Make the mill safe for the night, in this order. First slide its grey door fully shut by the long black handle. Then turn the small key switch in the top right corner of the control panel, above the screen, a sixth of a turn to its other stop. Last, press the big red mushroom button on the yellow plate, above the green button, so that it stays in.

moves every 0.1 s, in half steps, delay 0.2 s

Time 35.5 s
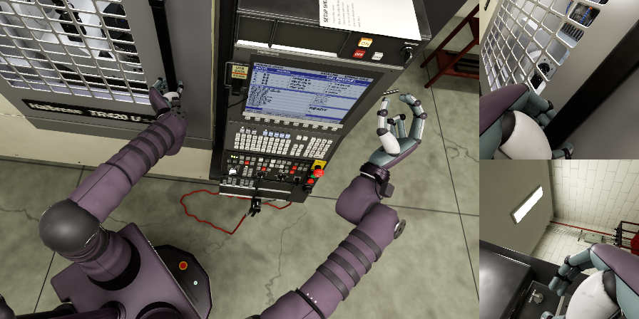C566 R600618345479448583598494520030t515519640i524564641m506564641r492532571l478531563e527655226 L467695407540530587591500458024t515478638i519438641m504439640r488426636l472425621e436638276

R507450543502528499500 L481498432t500520501i501479500m501473497r500481500l500483499
R511448557502526499500 L476498414t500506500i501490500m500488499r499495500l500496499
R510454567500522500500 L468498400i501497500m499501501r499507500l500504500
R505464567501516502500 L461500400t500499500m499505502r500509500l500505500e446512406
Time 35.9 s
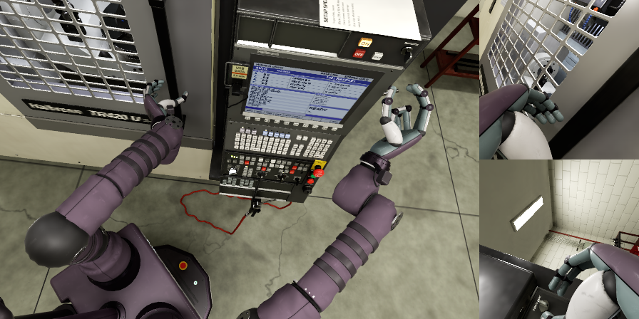C566 R601611351489448585599493509030t515519640i524564641m506564641r492532571l478531563e526656233 L464694398540530587591500458079t515504640i520413640m505407638r488403636l473405621e431638268

R501474560 L454500408e434510421
R498482548 L457500428m500502501e429506447
R500490535 L463500445e436504466
R499494522 L475500466
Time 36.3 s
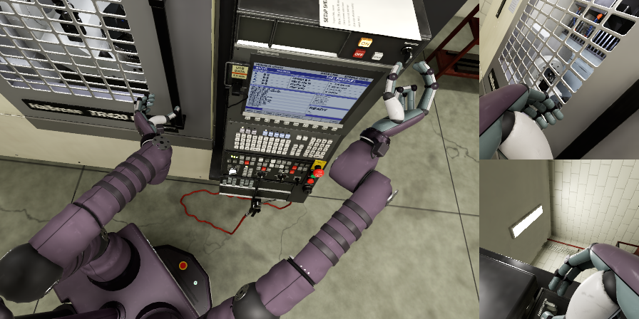C566 R603607360495448585600493502030t515519640i524564641m506564641r492532571l478531563e528663244 L458694383540530587591500458076t515503640i521413640m504412640r488412636l473410621e421639255

hold
hold
hold
hold
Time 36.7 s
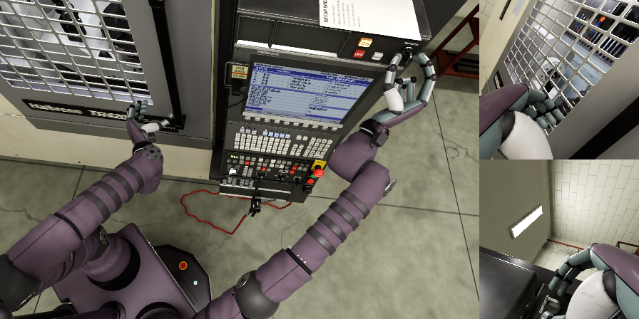C566 R603606363495447585600494502030t515519640i524564641m506564641r492532571l478531563e529667248 L455695379540530587591500458075t515503640i521413640m504413641r488412636l473410621e415640252

L497498499
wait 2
Rt503515500i498494501m498493501
Rt504523496i498487496m498488495
Rt504524495m499488494
Rt503517495i498488495m500488494
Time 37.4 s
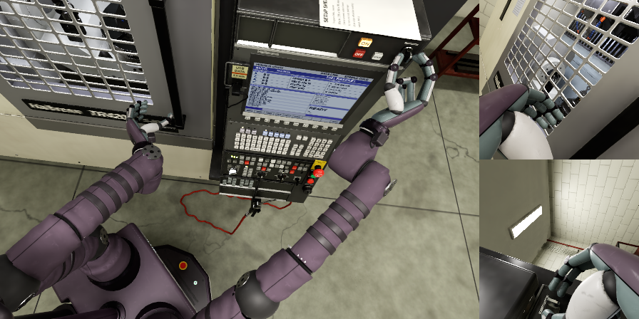C566 R603606363495447585600494502012t517531639i522558641m504557640r492532571l478531563e529667248 L455695380540530587591500459075t515503640i521413640m504413641r488412636l473410621e415640252

Rt504525490i498488494m501489493
Rt504525489i498488494m501489493
Rt504526488i499488494m500489493
Rt503527486m500489493
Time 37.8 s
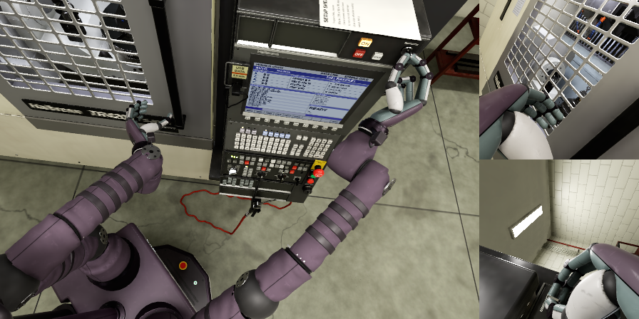C566 R603606364495447585600494502000t519537638i521550636m505549635r492532571l478531563e529667248 L455695380540530587591500459075t515503640i521413640m504413641r488412636l473410621e415640252

hold
Rt502528486m501491494
hold
hold
R500498493500498507500
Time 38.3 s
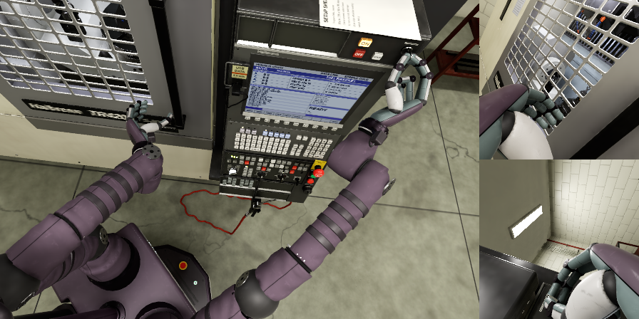C566 R603606364495448585600494502000t520536638i521550636m504549634r492532571l478531563e529667249 L455695380540530587591500458075t515503640i521413640m504413641r488412636l473410621e415640252

R500498493502494515500
R499498494503490528500
R499500494505488539500
R499500494507486547500
R497500495508486549500
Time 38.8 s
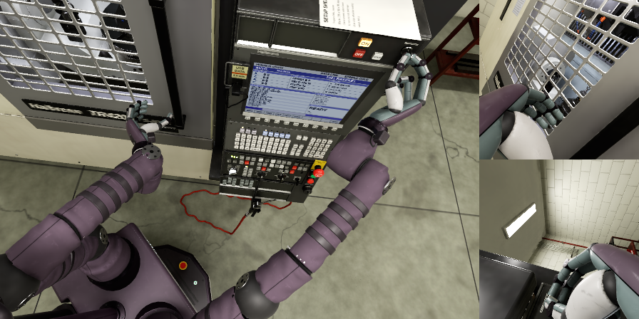C566 R603606364498446584600505506000t519536638i521550636m504549634r492532571l478531563e529666247 L455695380540530587591500458075t515503640i521413640m504413641r488412636l473410621e415640252

R497500495511484549500
R497500495511484549500
R497500495512486551500
R497500495514486550500
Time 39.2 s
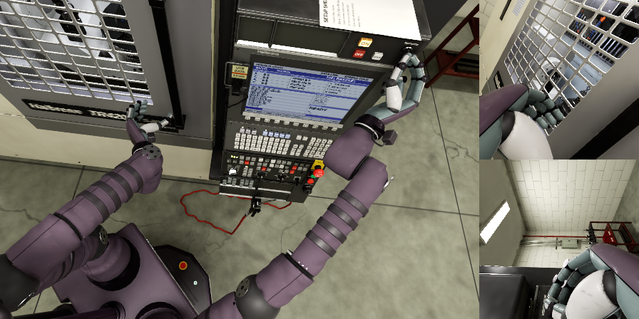C566 R603606364506443582594531514000t519536638i521549636m504549634r492532571l478531563e529665246 L455695380540530587591500459075t515503640i521413640m504413641r488412636l473410621e415640252

R495500496514488550500
R495500496515488549500e502504503
R495500496516488546500
R495500496516490542500
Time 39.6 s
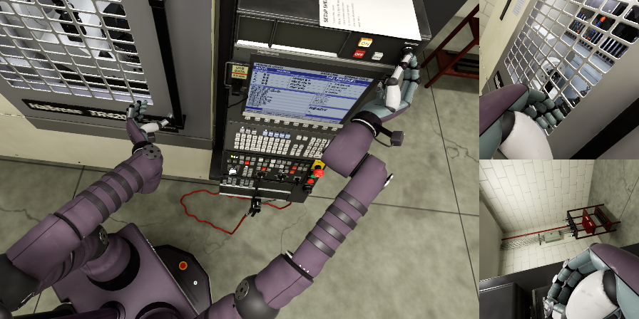C566 R603606364517440578582553523000t519536638i521549636m504550634r492532571l478531563e528665246 L455695380540530587591500459075t515503640i521413640m504413641r488412636l473410621e415640252

R497500495513492534500
R497500495510496524500
R497500495507496515500
hold
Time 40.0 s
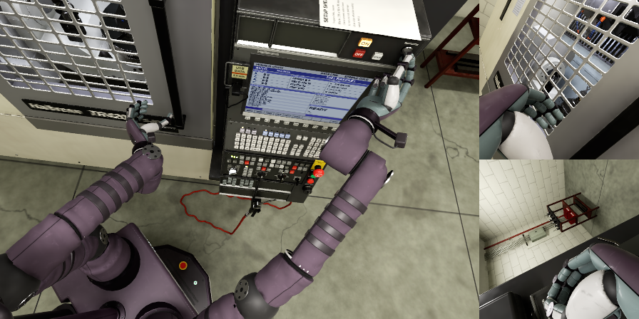C566 R602606364527439575568567531000t519535638i521549636m504550634r492532571l478531563e528665247 L455695380540530587591500459075t515503640i521413640m504413641r488412636l473410621e416640252

R499500494502498503500t505529486
hold
hold
hold
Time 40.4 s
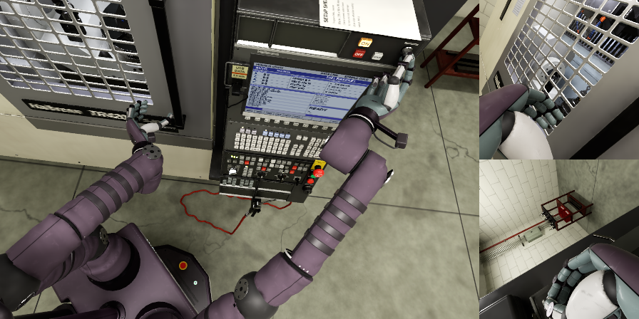C566 R602606364527439575566568531000t519535638i521549636m505550634r492532571l478531563e528665247 L455695380540530587591500458075t515503640i521413640m504413641r488412636l473410621e416640252

Rt503515494i499495497m500494497
R500500493t499500500i500499500m500499500
R498500489t500498500i500502500m500502500
R498500485t500496500i500505501m500505501
R497498472t500487500i501513502m500512503
R496502458t498485500i501512503m501510504
R494526448489500497500t497490501i502507503m501506505
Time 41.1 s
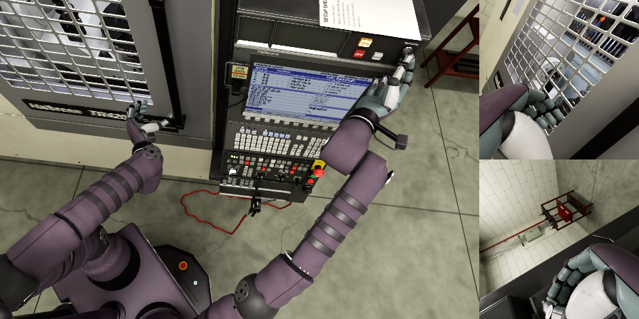C566 R603606363527439574566568532007t519531639i521553637m504554634r492532571l478531563e528664244 L455695379540530587591500458075t515503640i521413640m504413641r488412636l473410621e416640252

R491556442477498493500i501503502m501503503
R491590438463500489500t498501500m501502502
R491610438458500488500t499501500
R490622441456502489500
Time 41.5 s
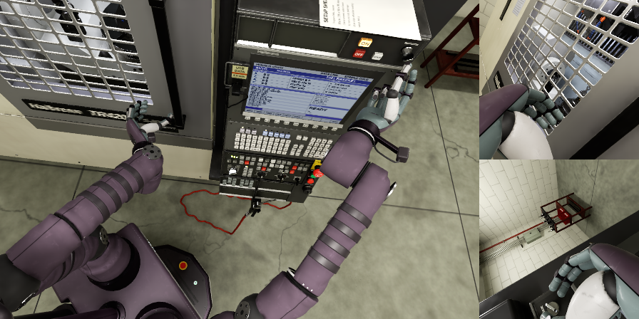C566 R602612355526443578567569528030t516518640i523563640m506563640r492532571l478531563e528656230 L455694379540530587591500459075t515503640i521413640m504413641r488412636l473410621e416640252

R493628446454502490500i501501500
R494630450455504492500m500501500
R496632454456506493500
R496634458459506494500
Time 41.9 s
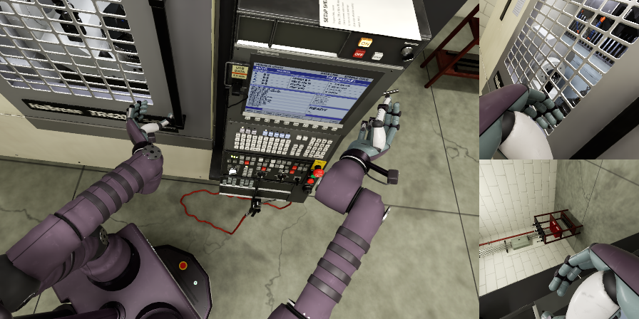C566 R601635346524464590572569508030t515519639i524564640m506564640r492532571l478531563e525651217 L455694379540530587591500459075t515503640i521413640m504413641r488412636l473410621e416640253

R498634462459506494500
R500636465459504494500e484490489
R499634468462502495500e488494496
R500636472462500495500e494498501
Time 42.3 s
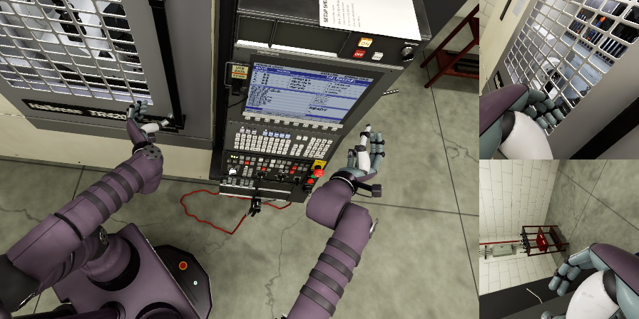C566 R601654341526482595574567493030t515519639i524564640m506565640r492532571l478531563e522649212 L455694379540530587591500459075t515503640i521413640m504413641r488412636l473410621e416640253

R501636474465498496500
R501636478465496496500
R502638480466494494500
R502640485465490493500
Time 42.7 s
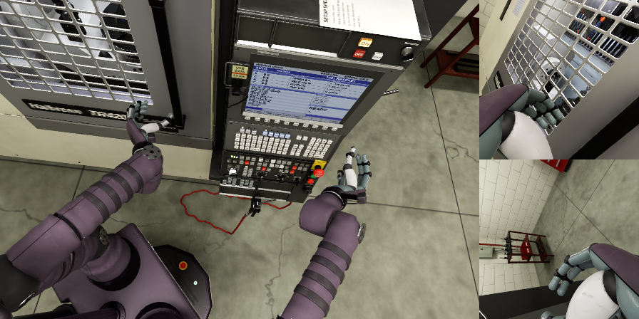C566 R602680336526502597576561478030t515519639i524564640m506565640r492532571l478531563e521649213 L455694379540530587591500458075t515503640i521413640m504413641r488412636l473410621e415640252

R502642487467488492500
R501640490469486491500
R500640493468484489500
R497638499469482488500
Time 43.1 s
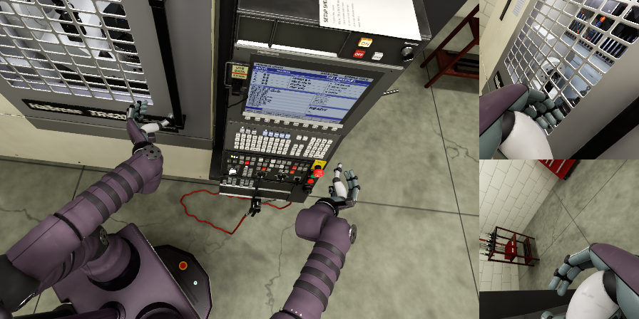C566 R602700334521517596579555473030t515519639i524564640m506565640r492532571l478531563e524651216 L456694379540530587591500458075t515503640i521413640m504413641r488412636l473410621e415640252

R497638502469482488500
R492628510472482489500e516526562
R489616513475484489500e510524567
R487594517483488491500e501520567
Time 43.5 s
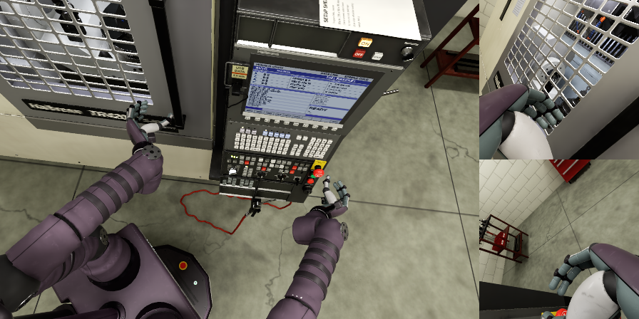C566 R602723334514532594585545473030t515519639i524564640m506565640r492532571l478531563e528655223 L456694379540530587591500458075t515503640i521413640m504413641r488412636l473410621e415640252

R485574518490494495500
R489546513
R492524507
R497508502
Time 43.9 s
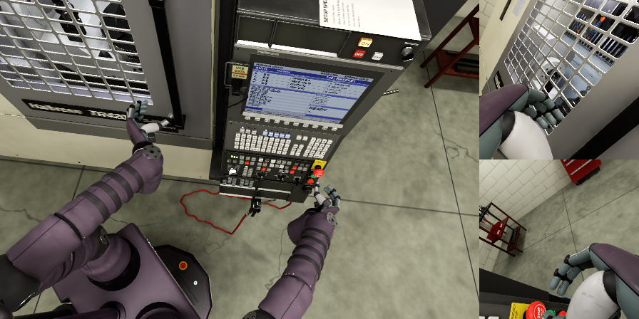C566 R600739337509540591589539475030t515519639i524564640m506565640r492532571l478531563e529658232 L455695379540530587591500459075t515503640i521413640m504413641r488412636l473410621e415640252

hold
hold
hold
hold
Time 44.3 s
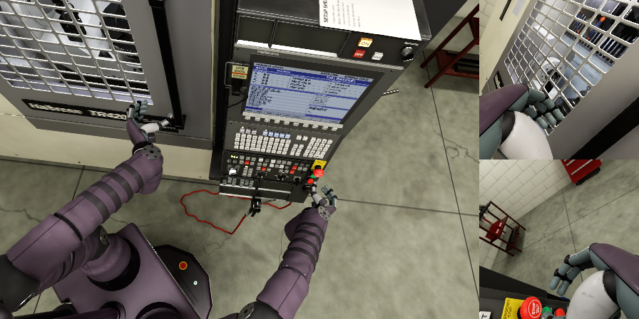C566 R600741337509540591589539474030t515519639i524564640m506565640r492532571l478531563e529659233 L455694379540530587591500459075t515503640i521413640m504413641r488412636l473410621e415640252

hold
R498500513t500512500i500489500m500489500
R499504526
R502508538t500507500i499493500m500493500
R502508543t500507498i499497499m500497499r500500498l500500499
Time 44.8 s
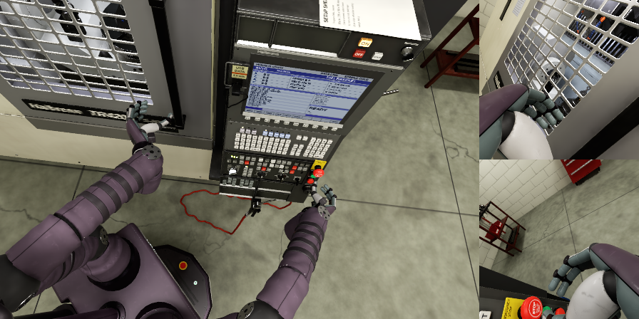C566 R600741339509540591589538474013t515528640i524556640m506556640r492532571l478531563e529659234 L455694379540530587591500459075t515503640i521413640m504413641r488412636l473410621e415640252

R500506539t500502500i500498500m500497500r499500500l500501500
R501504532t501507498i499496499m500496498r500500499l500501499
R499504526t502516495i498491497m499491496r500501497l500501497
R502502522t500502500i500499500m500499500r501500500l500499500
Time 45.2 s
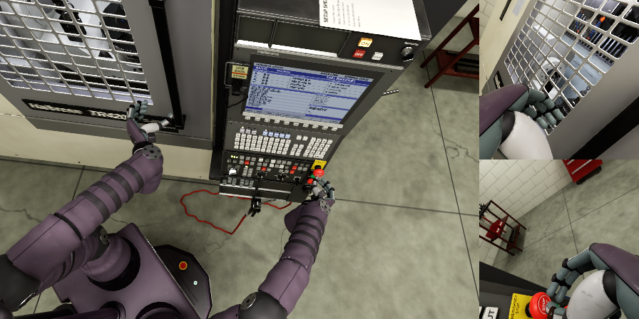C566 R600743345509540591589539474004t515533639i524552640m506552640r491532570l478532562e530663238 L456695380540530587591500458075t515503640i521413640m504413641r488412636l473410621e415640252

R501504521t500506498i500497499m500497499r500500498l500500499
R500502519t499492503i501503502m501504503r500499502l500499502
R498504524t499492503
R497504525500498500500t499490503i501505503r500500502
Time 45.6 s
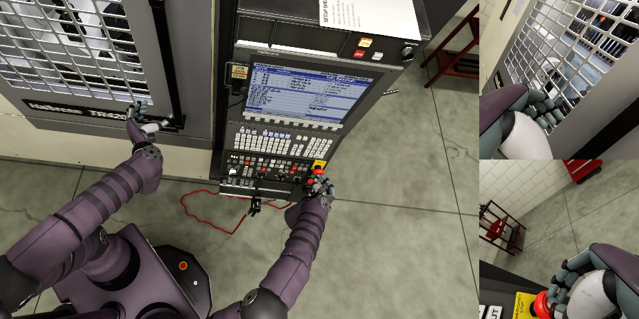C566 R601743347510540591588538473000t515539637i523549639m506549638r492532568l478532561e531664240 L455694379540530587591500458075t515503640i521413640m504413641r488412636l473410621e415640252

Rt500492502 L498500501
R494502517t501493502i500501500
hold
Rt501492503
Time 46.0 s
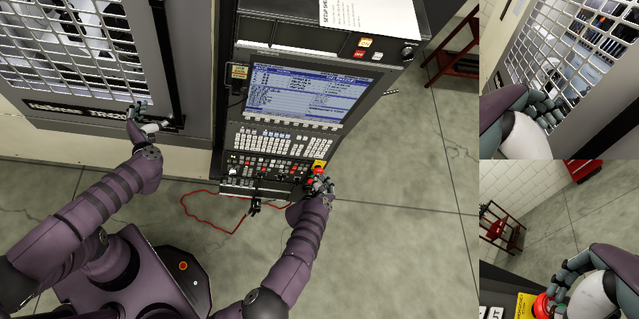C566 R602743348510540591589538474003t514535638i524553641m507552641r492532570l478531562e532665240 L456694379540530587591500458075t515503640i521413640m504413641r488412636l473410621e416640253

Rt502492503i500499500
Rt502491503
R491502517t503484502i500505500m500506500
R489500502t503469501i500516500m500518500
R488494484t504453499i500527500m500524500
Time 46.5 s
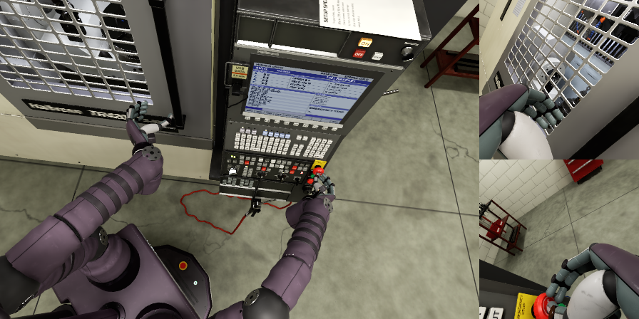C566 R602744348509540591589538474008t514533639i524555641m507555641r492532570l478531562e533666240 L456694379540530587591500459075t515503640i521413640m504413641r488412636l473410621e416640253

R482484455t504447496i500530500m500525501
R488480418t500477497i500521500m500521500
R490474394t500502500i500511499 L495498496
R488474386t499512502 L497498495
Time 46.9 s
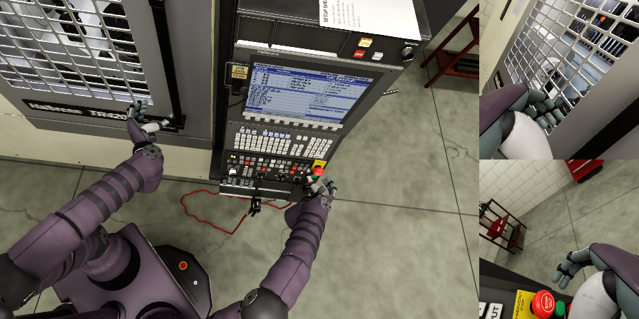C566 R600742344509540591589538474088t518482637i524586641m507583641r492532570l478531562e530662237 L455695380539530587591500459075t515503640i521413640m504413641r488412636l473410621e415640253

R488478395t500509502
R489482411t498504501
R491486431
R493488449
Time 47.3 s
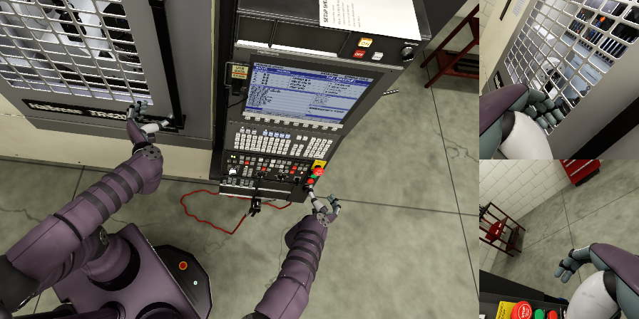C566 R599739327509540591589538474081t517494640i524590640m507589641r492532570l478531562e526654225 L455695379540530587591500458075t515503640i521413640m504413641r488412636l473410621e415640252

R494492466t499500500
hold
hold
hold
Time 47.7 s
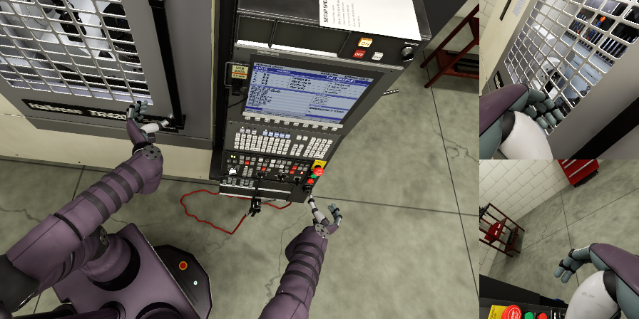C566 R598737320509540591589538474080t515494640i524590640m507589641r492532570l478531562e525652220 L455695379540530587591500458075t515503640i521413640m504413641r488412636l473410621e415640252

hold
hold
hold
hold
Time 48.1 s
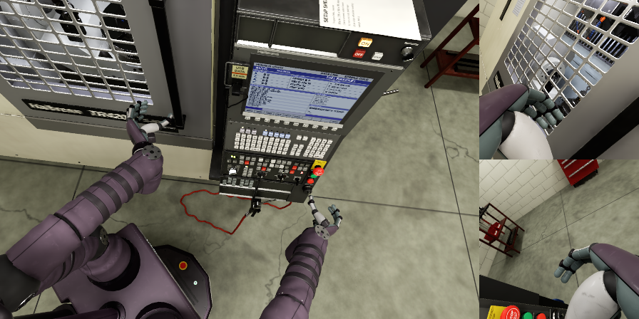C566 R598737320509540591589539474080t515494640i524590640m507589641r492532570l478531562e525652220 L455695379540530587591500458075t515503640i521413640m504413641r488412636l473410621e415640252

hold
hold
hold
hold
